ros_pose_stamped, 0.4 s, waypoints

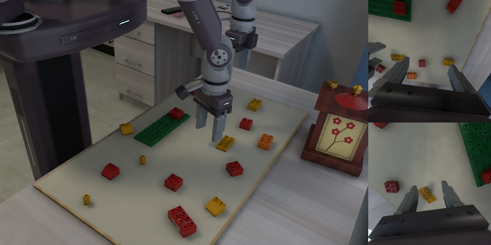R 449 69 70, -1 0 -100, -95 32 1, 57. L 414 251 169, 0 0 -100, 0 100 0, 94. Base. Camera 791 -567 583, -46 69 -57, 81 58 5
right_pose: {position: {x: 0.4491, y: 0.0691, z: 0.0696}, orientation: {x: 0.584, y: -0.812, z: -0.002, w: 0.003}}
right_gripper: {position: 0.0566}
left_pose: {position: {x: 0.4139, y: 0.2512, z: 0.1689}, orientation: {x: 0.000, y: -1.000, z: 0.001, w: 0.001}}
left_gripper: {position: 0.0940}
base: {forward: 0.0000, left: 0.0000, turn_left: 0.000}

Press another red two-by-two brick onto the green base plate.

right_pose: {position: {x: 0.5555, y: 0.0292, z: 0.0610}, orientation: {x: 0.486, y: -0.874, z: -0.002, w: 0.003}}
right_gripper: {position: 0.0537}
left_pose: {position: {x: 0.4138, y: 0.2513, z: 0.1689}, orientation: {x: 0.000, y: -1.000, z: 0.000, w: 0.001}}
